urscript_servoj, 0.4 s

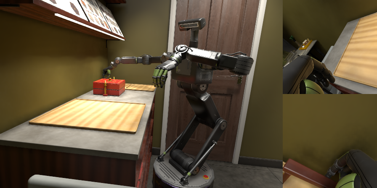R joints 68 78 -69 49 77 -44 15, 465 -764 941, 8 -7 -99, 75 -65 11, 8, tips 15 30 124, 19 61 125, 7 44 63, -10 42 57, -22 41 52. L joints 87 67 -76 123 49 -81 69, 503 293 1048, 20 5 -98, -95 -23 -21, 24, tips 15 -27 124, 21 -66 125, 4 -67 126, -12 -66 122, -27 -69 109. Torso joints 410. Base. Camera 1006 1049 1196, -46 -86 -22, -89 46 4
servoj([1.1783, 1.3695, -1.1972, 0.8488, 1.3418, -0.7749, 0.2655]) # right
rq_move(235) # right
set_thumb([0.015, 0.030, 0.124]) # right
set_index([0.019, 0.061, 0.125]) # right
set_middle([0.007, 0.044, 0.063]) # right
set_ring([-0.010, 0.042, 0.057]) # right
set_little([-0.022, 0.041, 0.052]) # right
servoj([1.5190, 1.1722, -1.3305, 2.1456, 0.8609, -1.4205, 1.2018]) # left
rq_move(190) # left
set_thumb([0.015, -0.027, 0.124]) # left
set_index([0.021, -0.066, 0.125]) # left
set_middle([0.004, -0.067, 0.126]) # left
set_ring([-0.012, -0.066, 0.122]) # left
set_little([-0.027, -0.069, 0.109]) # left
set_torso([0.410])
set_base([0.000, 0.000, 0.0000])

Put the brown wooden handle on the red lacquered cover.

servoj([1.1858, 1.3680, -1.1937, 0.8459, 1.3382, -0.7831, 0.2615]) # right
rq_move(255) # right
set_thumb([0.021, 0.056, 0.115]) # right
set_index([0.020, 0.037, 0.115]) # right
set_middle([0.007, 0.045, 0.062]) # right
set_ring([-0.010, 0.042, 0.056]) # right
set_little([-0.022, 0.042, 0.051]) # right
set_middle([0.004, -0.066, 0.126]) # left
set_ring([-0.012, -0.067, 0.122]) # left
set_base([0.000, 0.000, 0.0004])
